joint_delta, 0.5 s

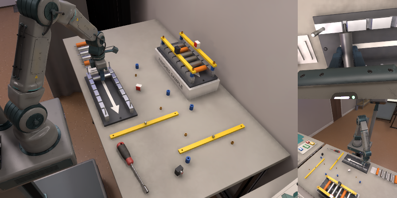R joints -26 23 13 119 -8 39 44, 400 255 41, 0 -1 -100, 0 -100 1, 25. Torso joints 480. Base. Camera 234 -697 843, 29 63 -72, 91 -41 1

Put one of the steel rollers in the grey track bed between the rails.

R500500500500500500500515 B500500500
